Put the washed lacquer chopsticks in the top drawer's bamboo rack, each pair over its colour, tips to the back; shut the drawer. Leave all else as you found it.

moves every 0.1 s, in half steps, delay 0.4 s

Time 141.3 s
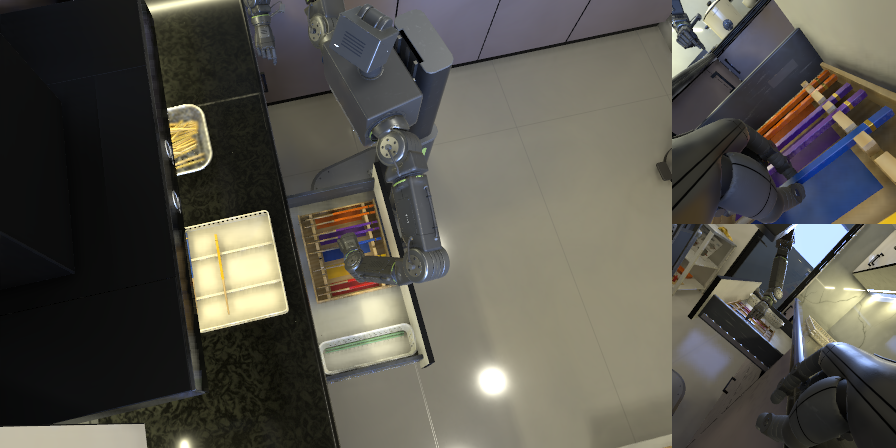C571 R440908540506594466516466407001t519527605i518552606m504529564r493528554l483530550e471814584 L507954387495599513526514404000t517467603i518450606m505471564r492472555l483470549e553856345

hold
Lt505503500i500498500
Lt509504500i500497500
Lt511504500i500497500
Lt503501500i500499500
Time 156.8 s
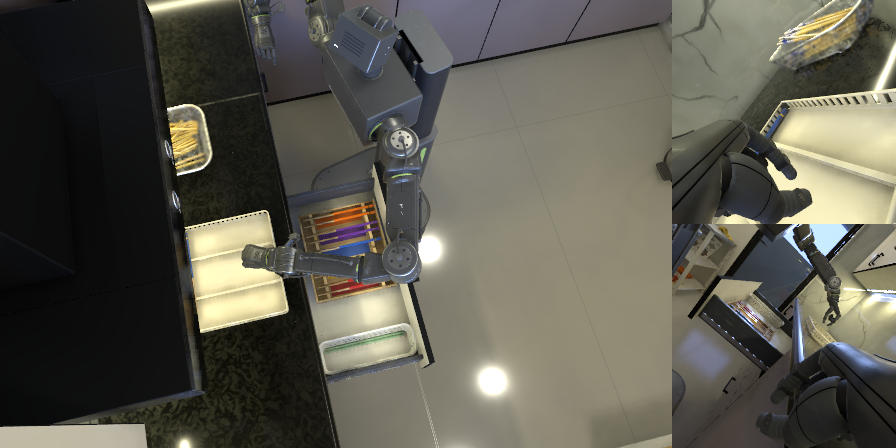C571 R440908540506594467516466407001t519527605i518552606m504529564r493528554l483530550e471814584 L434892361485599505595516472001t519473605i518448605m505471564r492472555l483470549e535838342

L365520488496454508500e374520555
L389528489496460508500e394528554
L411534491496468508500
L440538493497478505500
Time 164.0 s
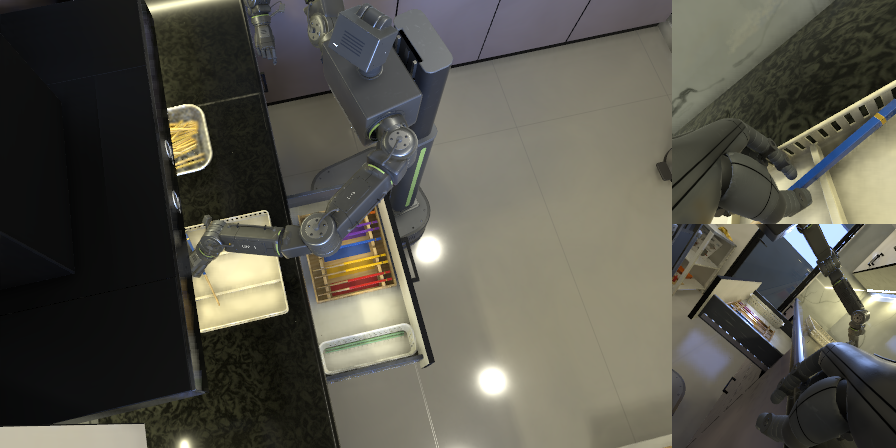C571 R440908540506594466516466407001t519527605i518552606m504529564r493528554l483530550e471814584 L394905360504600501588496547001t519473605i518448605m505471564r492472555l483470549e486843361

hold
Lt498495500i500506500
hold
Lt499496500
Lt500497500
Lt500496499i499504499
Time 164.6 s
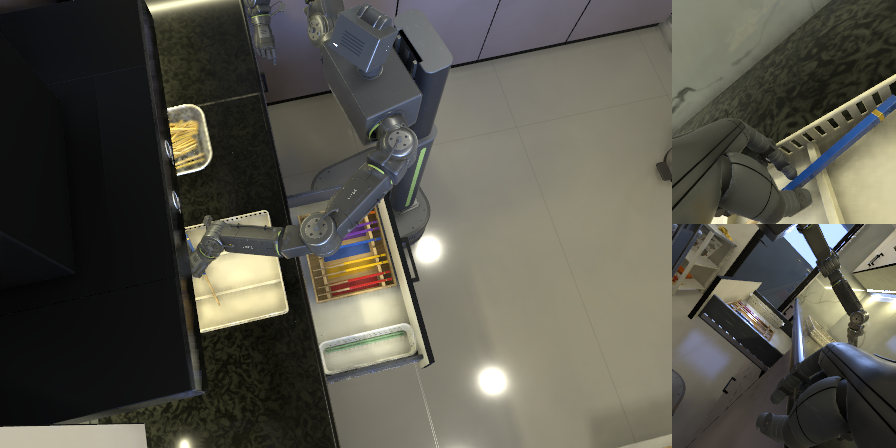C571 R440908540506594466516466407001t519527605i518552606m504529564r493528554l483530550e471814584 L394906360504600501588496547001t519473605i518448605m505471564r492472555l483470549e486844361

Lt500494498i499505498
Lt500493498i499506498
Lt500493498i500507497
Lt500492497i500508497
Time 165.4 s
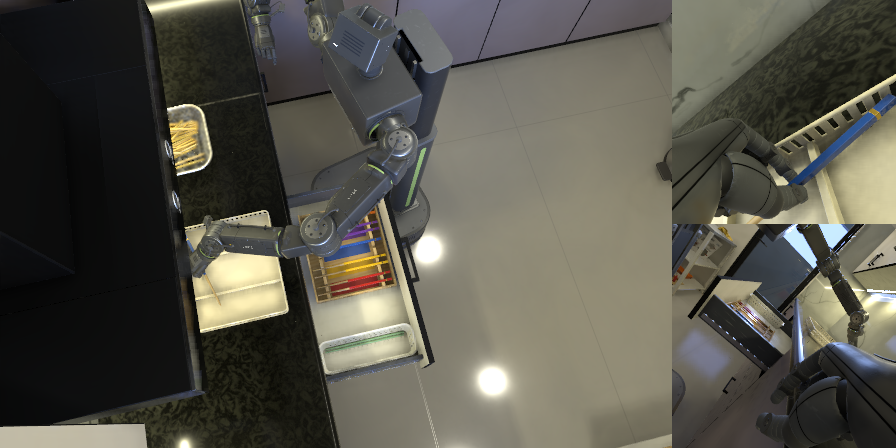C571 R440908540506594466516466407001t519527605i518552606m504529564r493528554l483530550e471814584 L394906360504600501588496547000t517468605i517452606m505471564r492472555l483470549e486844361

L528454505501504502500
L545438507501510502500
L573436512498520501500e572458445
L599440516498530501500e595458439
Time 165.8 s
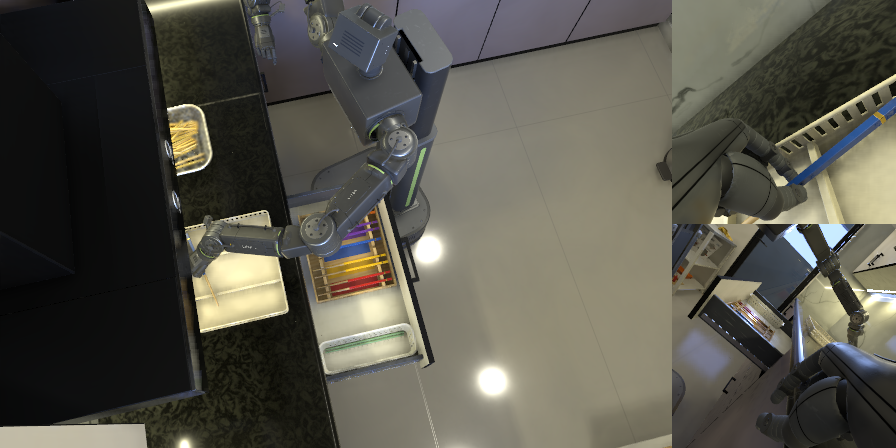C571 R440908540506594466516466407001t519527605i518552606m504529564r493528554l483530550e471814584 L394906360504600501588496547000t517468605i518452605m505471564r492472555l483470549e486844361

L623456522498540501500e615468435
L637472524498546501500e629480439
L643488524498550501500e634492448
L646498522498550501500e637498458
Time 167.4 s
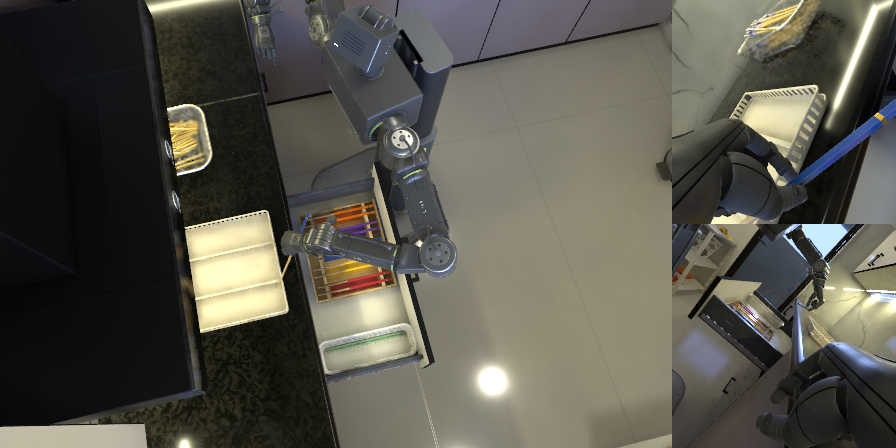C571 R440908540506594466516466407001t519527605i518552606m504529564r493528554l483530550e471814584 L468895370495600495593503465000t517468605i518452605m505471564r492472555l483470549e558838345

L605574522503552500500
L589586522503552497500
L569596523503552497500
L553604523503552495500
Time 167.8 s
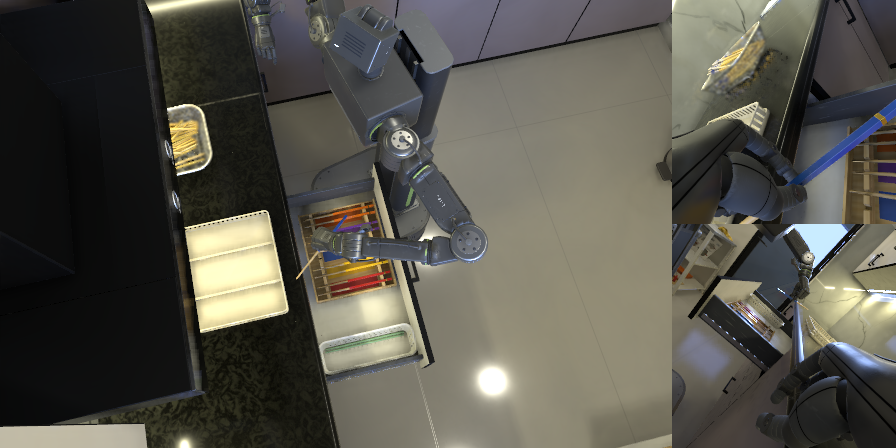C571 R440908540506594466516466407001t519527605i518552606m504529564r493528554l483530550e472814584 L489901373492600496580504440000t517468605i518453605m505471564r492472555l483470549e578841353

L538608520503552495500
L525612518502550493500
L517614517501548494500
L508614516498544494500e381526451
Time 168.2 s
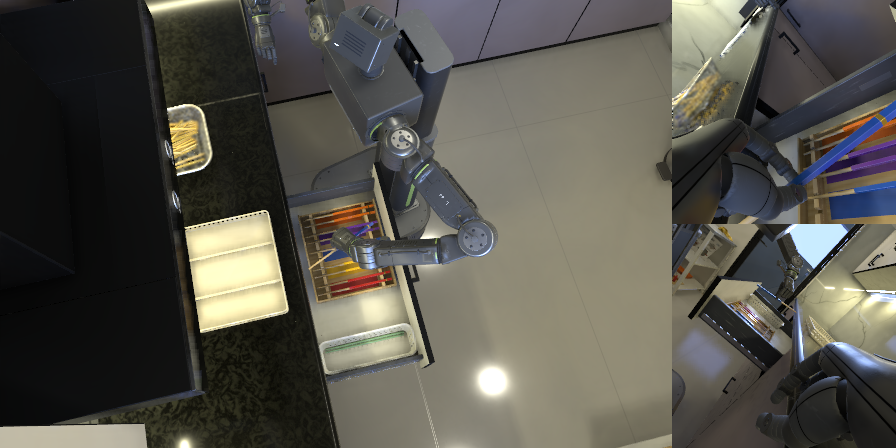C571 R440908540506594466516466407001t519527605i518552606m504529564r493528554l483530550e471814584 L502914377492600500560505420000t517468605i518453605m505471564r492472555l483470549e584841358

L503606516499536496500e393536462
L500594513499528496500e413544477
L498572510
L498552507499510498500
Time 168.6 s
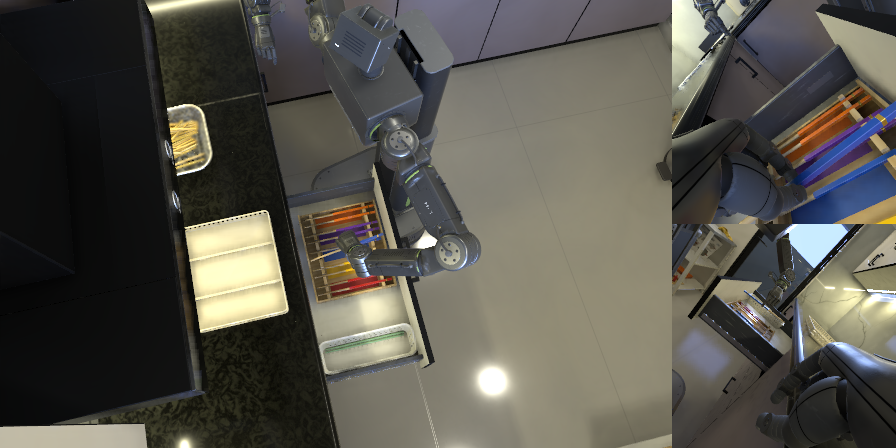C571 R440908540506594466516466407001t519527605i518552606m504529564r493528554l483530550e471814584 L506932380496600503537505407000t517468605i518453605m505471564r492472555l483470549e571842350

L498530504
L500514503
hold
hold
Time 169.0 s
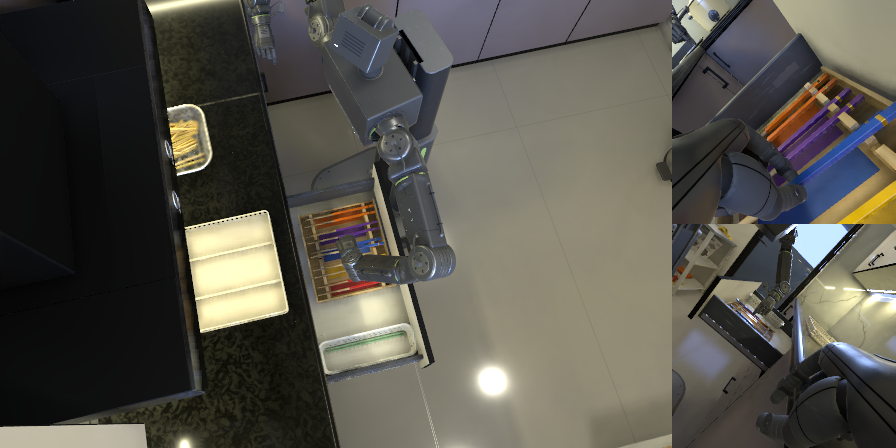C571 R440908540506594467516466407001t519527605i518552606m504529564r493528554l483530550e471814584 L506947381499600503523504403000t517468605i518453605m505471564r492472555l483470549e555848345

hold
hold
hold
L500500500
hold
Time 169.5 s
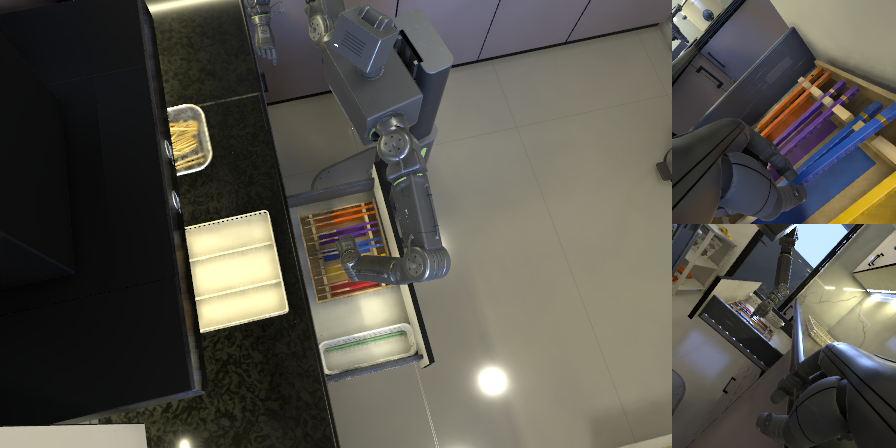C571 R440908540506594466516466407001t519527605i518552606m504529564r493528554l483530550e471814584 L506949382499600503521503402000t517468605i518453605m505471564r492472555l483470549e552850344

hold
L500502500502496499500
L502504499502494496500
L502508499502492496500
L503512500502494496500
L503516500500496497500
L503520500
L501516502
L501512502
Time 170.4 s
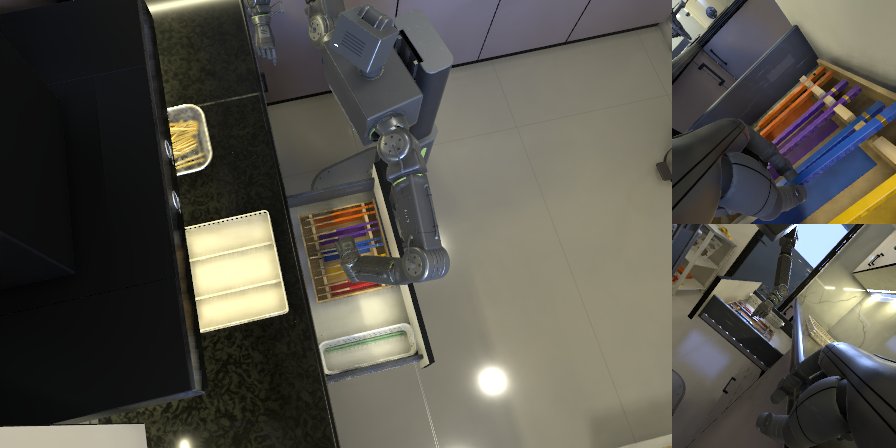C571 R440908540506594466516466407001t519527605i518552606m504529564r493528554l483530550e471814584 L506950382500600503524503403000t517468605i518453605m505471564r492472555l483470549e552851344

hold
hold
hold
hold
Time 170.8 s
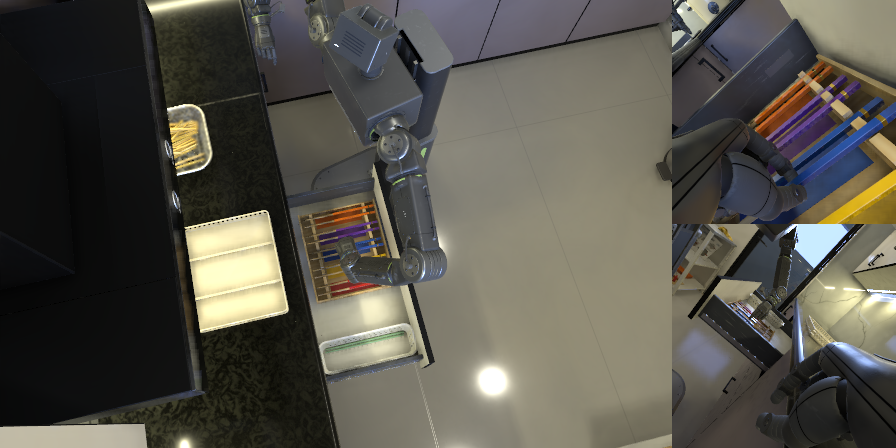C571 R440908540506594466516466407001t519527605i518552606m504529564r493528554l483530550e471814584 L506953382501600504526503403000t517468605i518453605m505471564r492472555l483470549e550852344

Lt505508500i500493500
Lt508512499
Lt510514498i499493500
Lt502504500i500497500
Lt496497501i500500501
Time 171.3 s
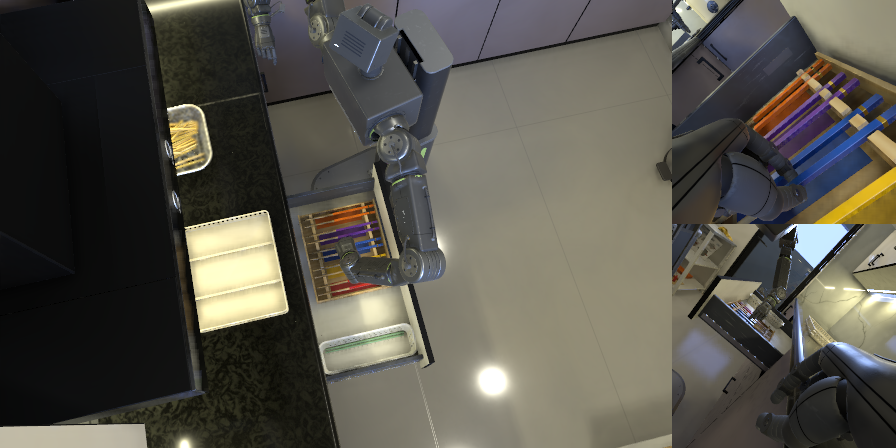C571 R440908540506594466516466407001t519527605i518552606m504529564r493528554l483530550e471814584 L506954382501600504526503403000t517468605i518452605m505471564r492472555l483470549e550853344

Lt494493501i501502501
Li501503501
Li501502500
Lt499499500i500500499
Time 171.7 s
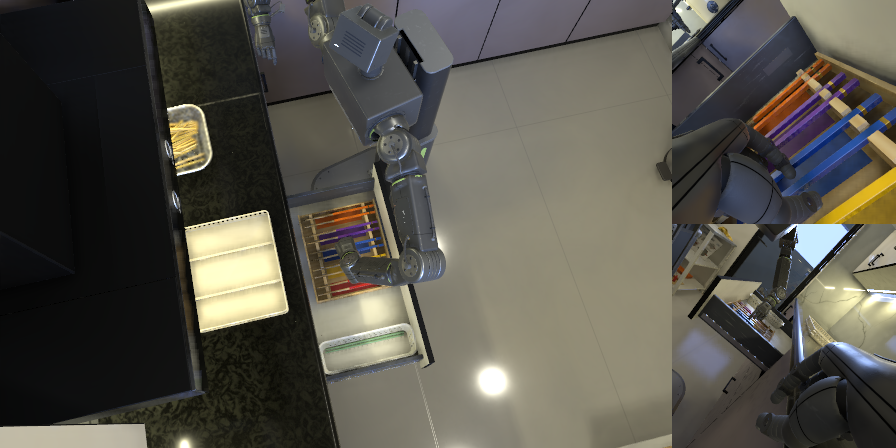C571 R440908540506594466516466407001t519527605i518552606m504529564r493528554l483530550e471814584 L506954382501600504526503403008t525480604i517447605m505471564r492472555l483470549e550853344

hold
hold
Lt499500500
hold
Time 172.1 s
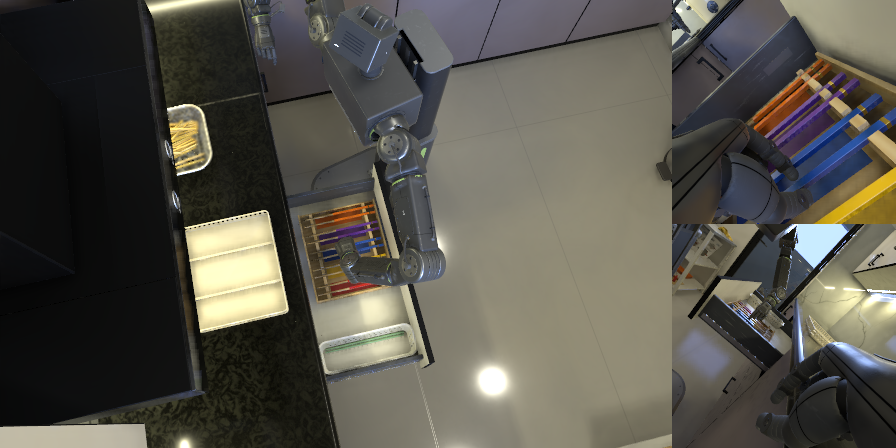C571 R440908540506594466516466407001t519527605i518552606m504529564r493528554l483530550e471814584 L506954382501600504526503403001t520474604i518449606m505471564r492472555l483470549e550853344

hold
L499488496
L498476488503496500500
L492460468507490499500
L486452446512480498500
L476452418517472499500
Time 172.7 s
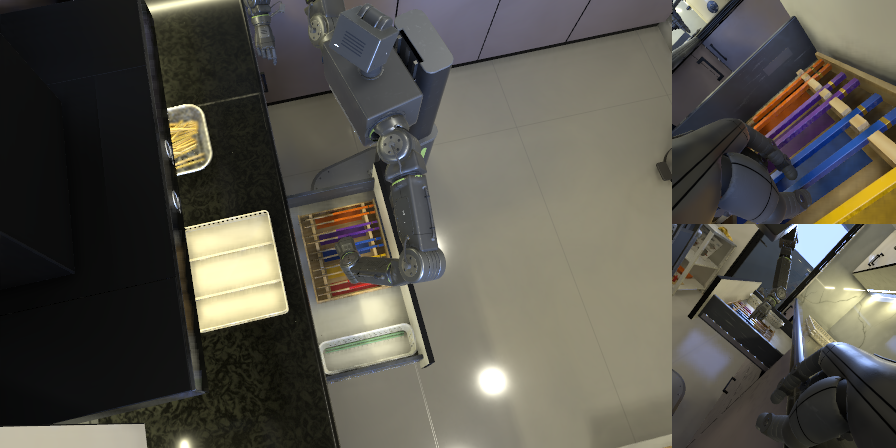C571 R440908540506594466516466407001t519527605i518552606m504529564r493528554l483530550e471814584 L506954382501600504526503403001t519474604i518448605m505471564r492472555l483470549e550853344

L471458397521464500500
L469464382525458502500
L471466375524456504500
L477464373525454505500
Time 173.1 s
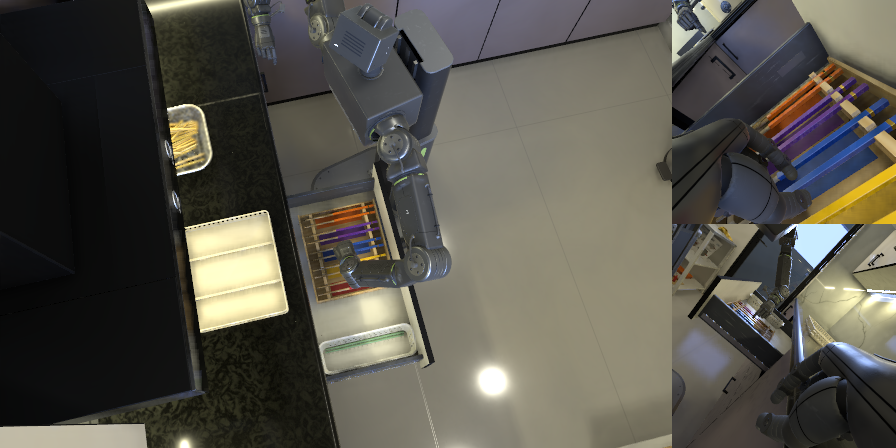C571 R440908540506594466516466407001t519527605i518552606m504529564r493528554l483530550e471814584 L504948377502600507531506405001t519474604i518448605m505471564r492472555l483470549e553850344

L484460375524454506500
L492456379522452508500
L502454384522454508500
L513450388520454509500
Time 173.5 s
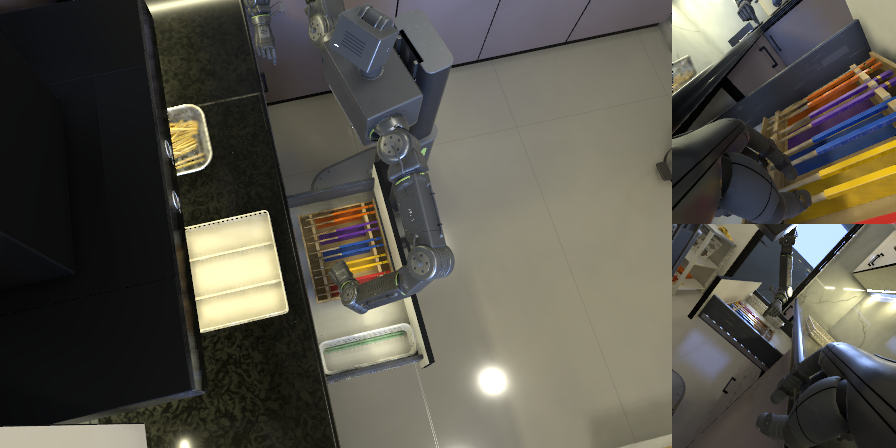C571 R440908540506594466516466407001t519527605i518552606m504529564r493528554l483530550e471814584 L500942359498598520551518416001t519474604i518448605m505471564r492472555l483470549e555849345

L524450391519452510500
L538446395517450511500
L550444401517450511500
L564442415515452511500
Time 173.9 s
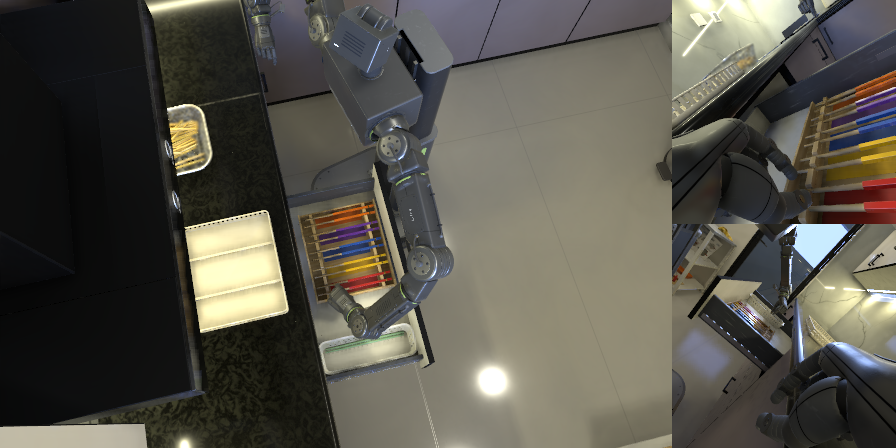C571 R440908540506594466516466407001t519527605i518552606m504529564r493528554l483530550e471814584 L498935341488594531569530434001t519474604i518448605m505471564r492472555l483470549e555850345

L572440430512454511500
L580440446508456509500
L589440454505458509500e586498543
L599442462505458509500e593510558
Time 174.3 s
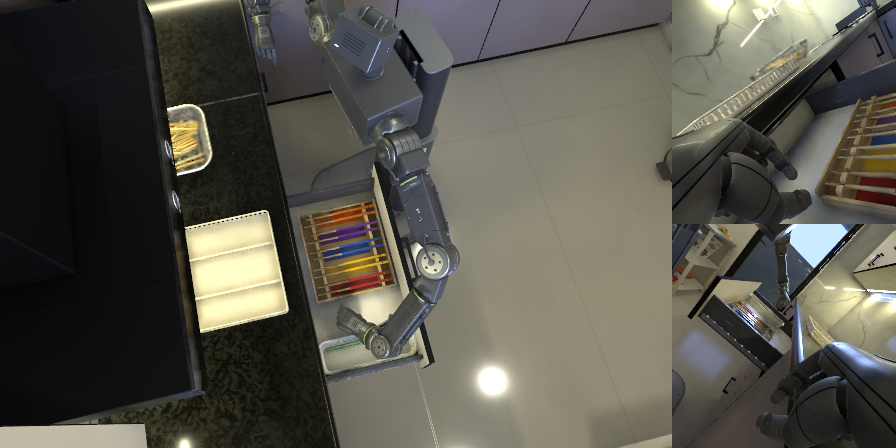C571 R440908540506594466516466407001t519527605i518552606m504529564r493528554l483530550e471814584 L503926325474590536581540457001t519474604i518448605m505471564r492472555l483470549e561855348

L615444472503454510500e604528580
L629448483501450510500e609542602
L640458495498448510500e606556620
L644472507495448509500e589568631
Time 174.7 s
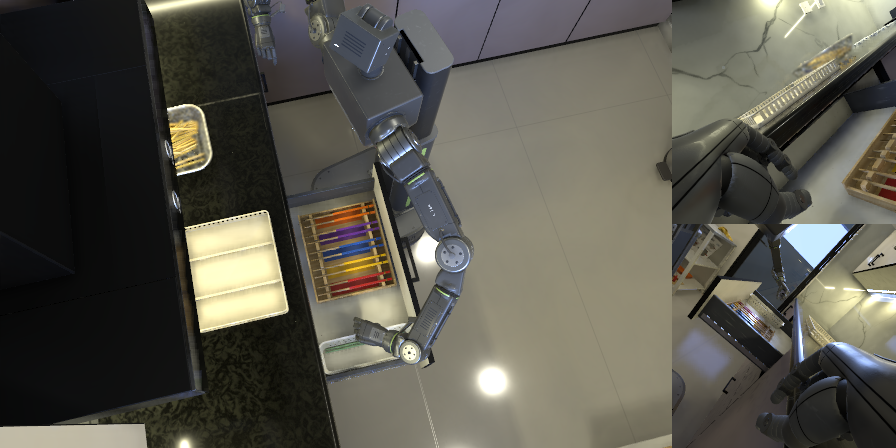C571 R440908540506594466516466407001t519527605i518552606m504529564r493528554l483530550e471814584 L514917316461586532586547479001t519474604i518448605m505471564r492472555l483470549e572856352

L640492518493448511500e569578635
L632510527491448511500
L621530539489448509500
L612544547486448509500e526560634
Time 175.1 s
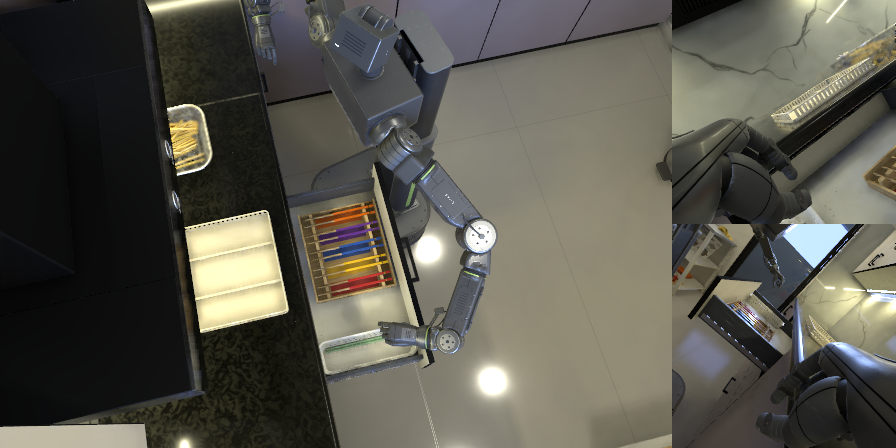C571 R440908540506594466516466407001t519527605i518552606m504529564r493528554l483530550e471814584 L532910314449584521586552502001t519474604i518448605m505471564r492472555l483470549e588861366

L603558555486450509500e508568634
L596572558485450510500
L583584561484452508500
L571592560482452507500
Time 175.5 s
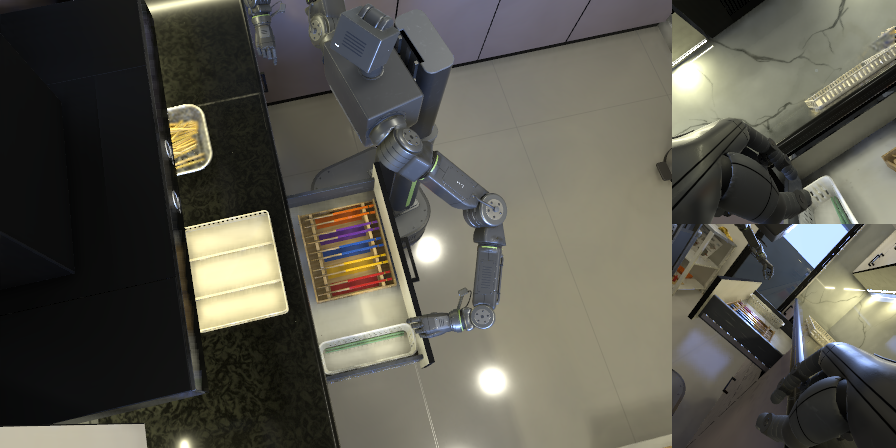C571 R441908540506594466516466407001t519527605i518552606m504529564r493528554l483530550e471814584 L552911317441581501579557522001t519474604i518448605m505471564r492472555l483470549e598872387

L550600557484452506500
L528604552484454506500
L492592540487462503500e438558573
L463574528488470502500e442548559
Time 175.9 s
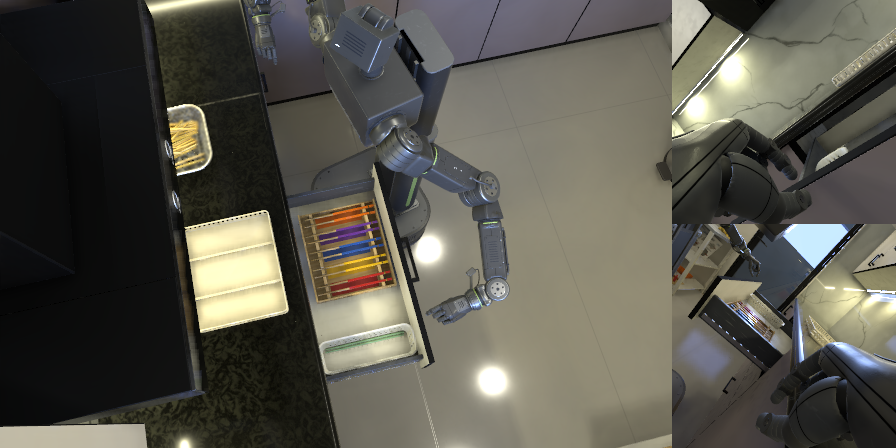C571 R441908540506594466516466407001t519527605i518552606m504529564r493528554l483530550e471814584 L567922326440577477568564537001t519474604i518448605m505471564r492472555l483470549e598883408

L449546514e458532540
L450526503497490500500e475516523
L455510496e488508510
L457504492500498500500e493504504
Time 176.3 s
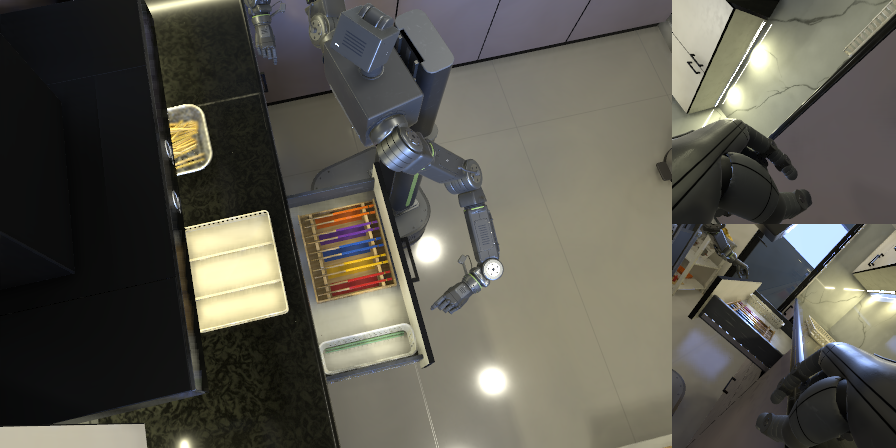C571 R441908541506594466516466407001t519527605i518552606m504529564r493528554l483530550e471814584 L571937333446572457556569546001t519474604i518448605m505471564r492472555l483470549e590893422

L449502488e490508503
L434502487e484512503
L411502483i500496501e477518501
L388502479i501488503e471522496
